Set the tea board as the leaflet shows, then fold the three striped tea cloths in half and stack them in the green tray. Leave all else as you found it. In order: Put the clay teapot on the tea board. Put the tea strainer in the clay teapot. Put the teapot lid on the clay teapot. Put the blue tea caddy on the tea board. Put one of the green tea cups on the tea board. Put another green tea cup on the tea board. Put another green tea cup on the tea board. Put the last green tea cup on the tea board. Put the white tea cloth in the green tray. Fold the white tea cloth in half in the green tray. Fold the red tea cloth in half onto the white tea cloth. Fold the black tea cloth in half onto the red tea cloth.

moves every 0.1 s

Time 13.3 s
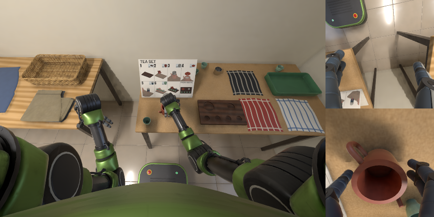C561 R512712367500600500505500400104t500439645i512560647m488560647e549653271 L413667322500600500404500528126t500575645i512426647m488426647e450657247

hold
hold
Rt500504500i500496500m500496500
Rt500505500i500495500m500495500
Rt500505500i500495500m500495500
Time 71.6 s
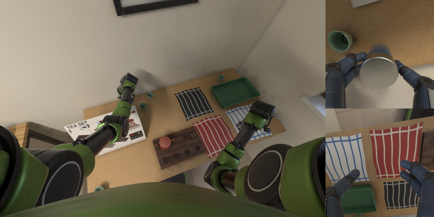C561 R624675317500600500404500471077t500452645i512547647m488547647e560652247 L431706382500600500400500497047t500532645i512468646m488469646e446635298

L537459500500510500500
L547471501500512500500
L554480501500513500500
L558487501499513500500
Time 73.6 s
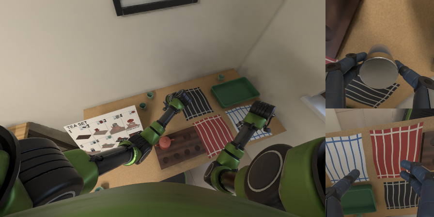C561 R624675317500600500404500471077t500452645i512547647m488547647e560652247 L515697352499600500428499570047t500532645i512468646m488469646e471643275

L540504455500512499500
L538505453500512499500
L536505452500512500500
L536505452499512500500
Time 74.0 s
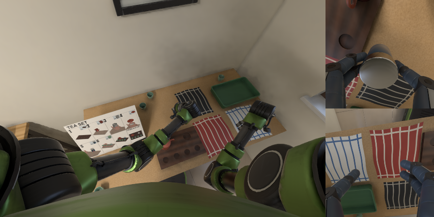C561 R624675317500600500404500471077t500452645i512547647m488547647e560652247 L528699338499600500438499579047t500532645i512468646m488469646e473645268

L536505452499512500500
L536507453500513499500
L535510454500513499500
L530518460500511499500
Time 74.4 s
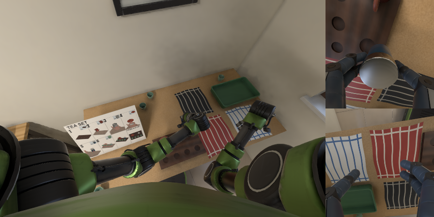C561 R624675317500600500404500471077t500452645i512547647m488547647e560652247 L540702323500600500450499587047t500532645i512468646m488469646e475646262

L523526467
L514532479499504500500
L507532489
L502527496
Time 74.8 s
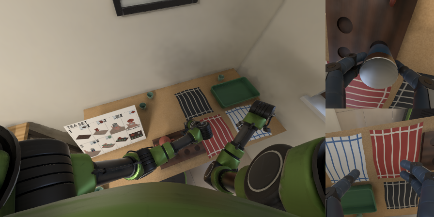C561 R624675317500600500404500471077t500452645i512547647m488547647e560652248 L545712316499600500454500589047t500532645i512468646m488469646e477645260

L500520499
L499511499
hold
hold
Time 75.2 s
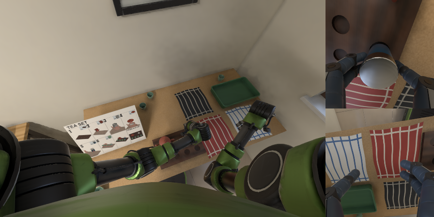C561 R624675317500600500404500471077t500452645i512547647m488547647e560652247 L545716316500600500454500589047t500532645i512468646m488469646e478645260

hold
hold
hold
L498500500
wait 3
L499501499
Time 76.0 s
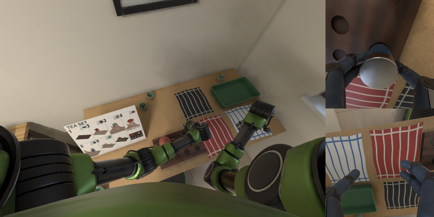C561 R624675317500600500404500471077t500452645i512547647m488547647e560652247 L544716316500600500454500589047t500532645i512468646m488469646e478645260

L500503498
L500505498
L500506498
L499507499
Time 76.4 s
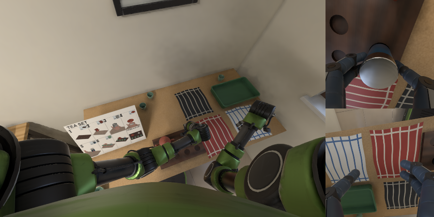C561 R624675317500600500404500471077t500452645i512547647m488547647e560652247 L545718316500600500454500589047t500532645i512468646m488469646e478645261

L499507499
L499507499
L499507499
L499505499
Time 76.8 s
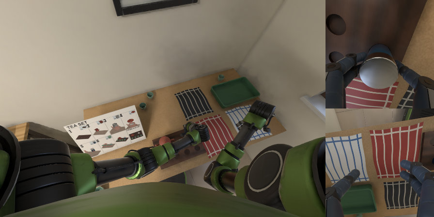C561 R624675317500600500404500471077t500452645i512547647m488547647e560652247 L545721316500600500454500589047t500532645i512468646m488469646e479645261

L499503499
hold
L499500499
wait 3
Lt500491499i500508499m500508499
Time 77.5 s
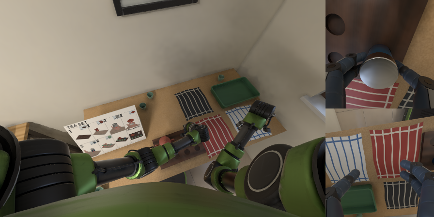C561 R624675317500600500404500471077t500452645i512547647m488547647e560652248 L545721316500600500454500589047t500532645i512469646m488469646e479644261

L499499499t500497500i500503500m500503500
Lt500501500i500499500m500499500
Lt500502500i500498500m500498500
Lt500503500i500496500m500496500
Lt500504500i500496500m500496500
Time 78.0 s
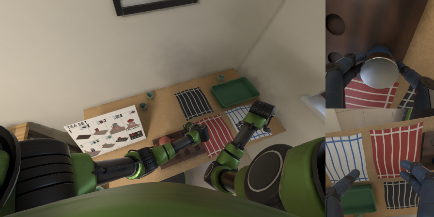C561 R624675317500600500404500471077t500452645i512547647m488547647e560652248 L545721316500600500454500589053t500536645i512466646m488466646e479644261

Lt500511500i500489500m500489500
Lm500490500
Lm500492500
hold
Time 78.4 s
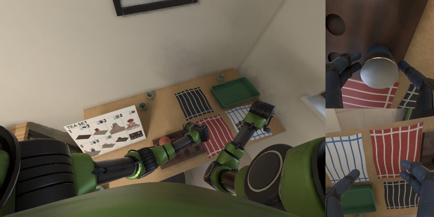C561 R624675317500600500404500471077t500452645i512547647m488547647e560652248 L544721316500600500454500589072t500546645i512456647m488456646e479644261

L499495500
L499488499i500499500
L499477499i500499500m500499500
L499464499
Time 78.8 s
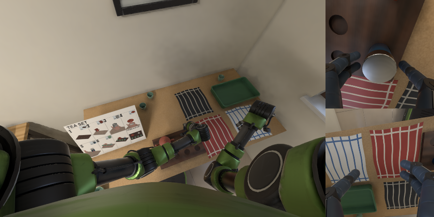C561 R624675317500600500404500471077t500452645i512547647m488547647e560652247 L544717316500600500454500589074t500546645i512455647m488455646e478645260

L497452499t500501500i500499500m500499500
L494443499i500499500
L483442500500499500500
L468448500500497500500
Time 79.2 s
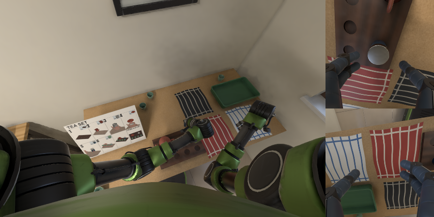C561 R624675317500600500404500471077t500452645i512547647m488547647e560652248 L542700316500600500454500589075t500547645i512455646m488455646e475646259

L453460500500495500500
L441471500500494500500
L435480500500493501500
L433484500500493501500
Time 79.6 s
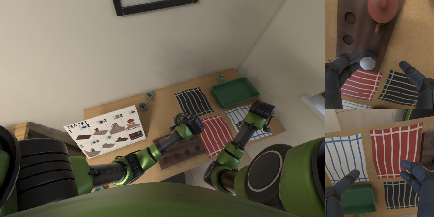C561 R624675317500600500404500471077t500452645i512547647m488547647e560652248 L524690316501600500448500586075t500547645i512455646m488455646e464650255

L433486500500493501500
L433486499500493501500
L435486499500494500500
L438487499500494500500
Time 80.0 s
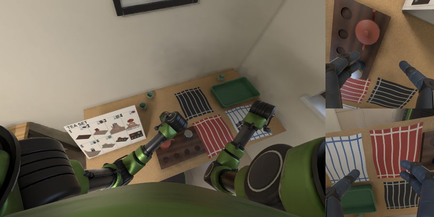C561 R624675317500600500404500471077t500452645i512547647m488547647e560652248 L503685317501600500442501582075t500547645i512455646m488455646e451652248

L444488500500495501500
L452490500500495501500
L462492500500496501500
L471494499
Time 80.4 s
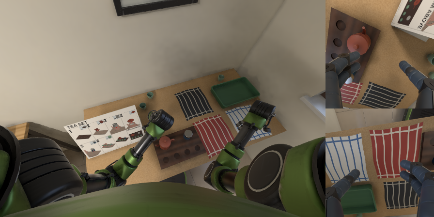C561 R624675317500600500404500471077t500452645i512547647m488547647e560652248 L488682317501600499438501578075t500547645i512455646m488455646e445653242

L481496499501498501500
hold
L495499499
hold
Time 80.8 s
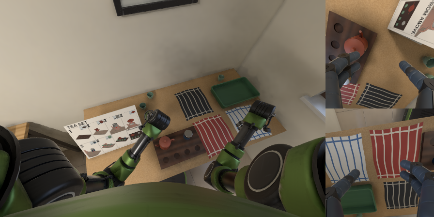C561 R624675317500600500404500471077t500452645i512547647m488547647e560652248 L485682317500600500437500578075t500547645i512455646m488455646e443653240

L499499499500500500500
hold
B500499500
B502492502
B507480507
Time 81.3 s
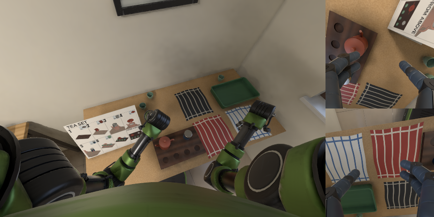C561 R625675318500600500404500471077t500452645i512547647m488547647e561652248 L485682317500600500437500577075t500547645i512455646m488455646e444653240

L502500500 B512465512
B516454515
B518446517
B518444518
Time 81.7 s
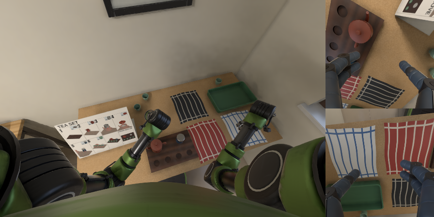C561 R629677324500600500404500470077t500452645i512547647m488547647e563654253 L490683323500600500436500577075t500547645i512455646m488455646e445654246

B517447518
B515455516
B512466512
B507480507
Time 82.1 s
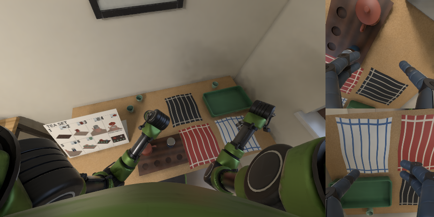C560 R624677325500600500405500470077t500452645i512547647m488547647e559654254 L485683323499600500436500577075t500547645i512455646m488455646e441654246

hold
hold
hold
hold
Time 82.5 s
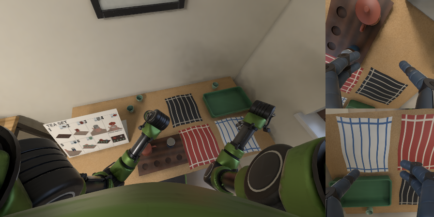C560 R624676324500600500404500470077t500452645i512547647m488547647e561654254 L485683323500600500436500577075t500547645i512455646m488455646e444654246

hold
hold
hold
hold
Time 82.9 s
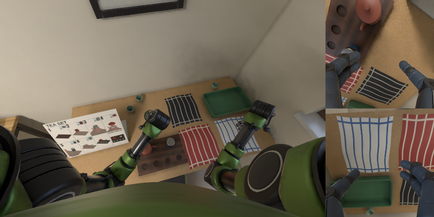C560 R625677325500600500404500470077t500452645i512547647m488547647e561653254 L485683323500600500436500577075t500547645i512455646m488455646e443654246

hold
hold
hold
hold
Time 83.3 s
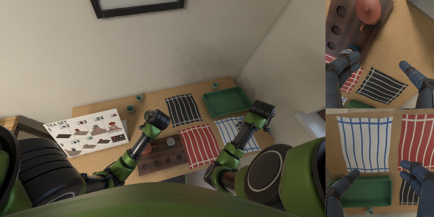C560 R625676325500600500404500471077t500452645i512547647m488547647e561654255 L485683323500600500437500577075t500547645i512455646m488455646e444654247

hold
R500501499 L500501499
R499507499e500508500 L499507499e500508500
R499516499e500517500 L499517499e500517500
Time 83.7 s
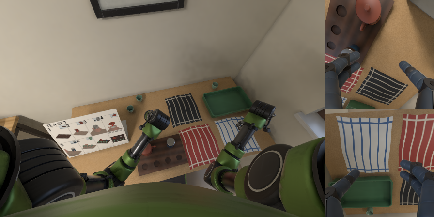C560 R625677324500600500404500471077t500452645i512547647m488547647e561654254 L485684323500600500437500577075t500547645i512455646m488455646e444654247

R499526499e500525500 L499526499e500525500
R499531499e499528499 L499531499e499528499
R499532499e499528499 L499532499e499528499
R499528499e500528500 L499529499e500528500
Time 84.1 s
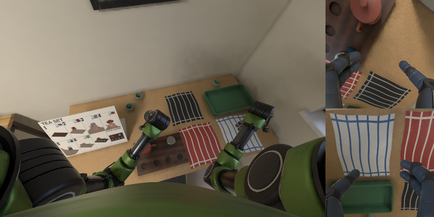C561 R622678318500600500404500472077t500452645i512547647m488547647e557652248 L482684318500600500437500578075t500547645i512455646m488455646e440652241

R499519499e501526502 L499520499e501526501
hold
hold
hold
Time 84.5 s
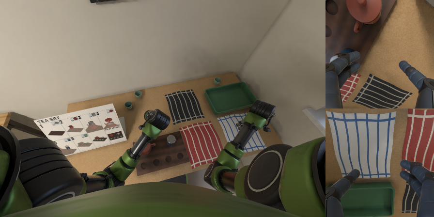C561 R625677319500600500404500471077t500452645i512547647m488547647e561654249 L486683318500600500437500578075t500547645i512455646m488455646e444654242

hold
L492500497500497500500
L484500495500494500500
L470500493500489500500
L458500491500485500500
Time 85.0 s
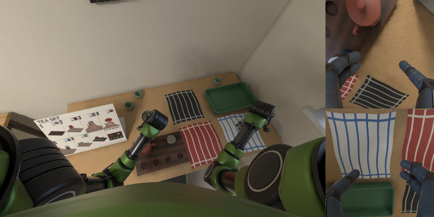C561 R625677319500600500404500471077t500452645i512547647m488547647e561654249 L482683317500600500433500574075t500547645i512455646m488455646e442654240

L446501488500481500500
L439500486500478500500
L435501484500476500500
L434501483500475501500
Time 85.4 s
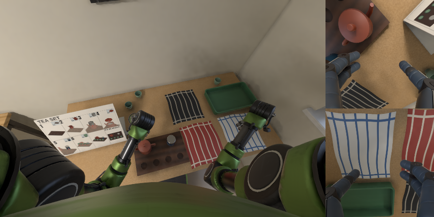C561 R625677319500600500404500471077t500452645i512547647m488547647e561654249 L464683314501600500418501557075t500547645i512455646m488455646e439653231

L436501482500475501500
L439502482500476501500
L442503481500476501500
L444503480500475501500
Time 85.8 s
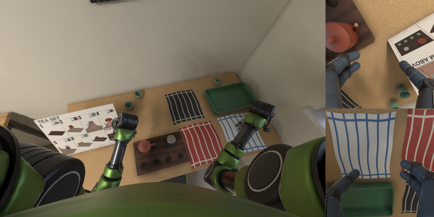C561 R625677319500600500404500471077t500452645i512547647m488547647e562654249 L444684308501600500405501533075t500547645i512455646m488455646e441652222

L445504479500475501500
L445504479500475501500
L446504478500476501500
L446504479500476501500
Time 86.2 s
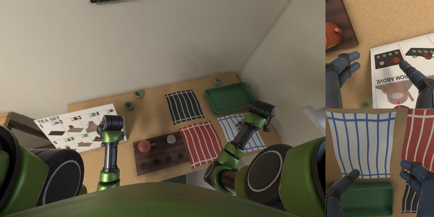C561 R625677319500600500404500471077t500452645i512547647m488547647e562654249 L426685302501600500400501505075t500547645i512455646m488455646e447650217

L446504478500475501500
L446504477500475501500
L447505475500475501500
L448505473500476501500
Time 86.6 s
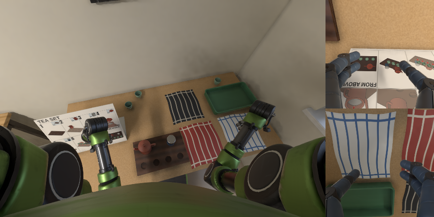C561 R625677319500600500404500471077t500452645i512547647m488547647e561654249 L409687294501600501403501478075t500547645i512455646m488455646e455651219

L449506469499475501500
L450506465499475501500
L452506461499475501500
L453506459500476501500
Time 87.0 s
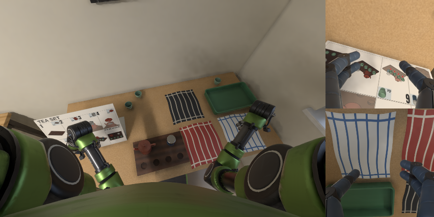C561 R625677319500600500404500471077t500452645i512547647m488547647e562654249 L393688284501600500412501452075t500547645i512455646m488455646e460652226

L453507458499476501500
L454507457499476501500
L456507456499475501500
L460507453499475501500t500501500i500499500m500499500
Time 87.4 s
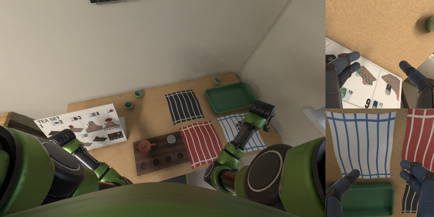C561 R625677319500600500404500471077t500452645i512547647m488547647e561654249 L379691270501600501428501430075t500547645i512455646m488455646e460653234

L466508449499475501500
L472508445499475501500
L480509440499475501500
L486509437499476501500i500499500m500499500
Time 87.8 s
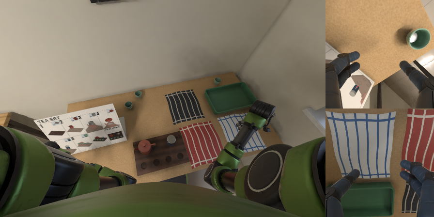C561 R625677319500600500404500471077t500452645i512547647m488547647e562654249 L369693253500600501451501413076t500547645i512454646m488454646e458654240

L490511438499476500500
L492514442499476500500
L494522451499481500500
L495531461499487500500
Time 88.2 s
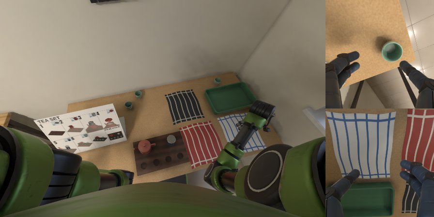C561 R625677319500600500404500471077t500452645i512547647m488547647e562654249 L367698235500600501475501403077t500547645i512454647m488453646e456654243

L497536476499493500500
L498537487
L499531495
L500524498
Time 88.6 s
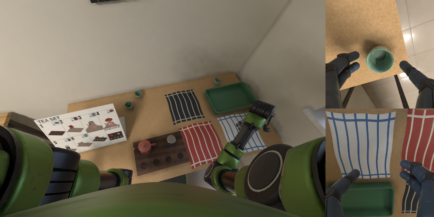C561 R625677319500600500404500471077t500452645i512547647m488547647e562654249 L366709229501600500481500402077t500547645i512453646m488453646e455654244

L500514500500500501500
hold
hold
hold
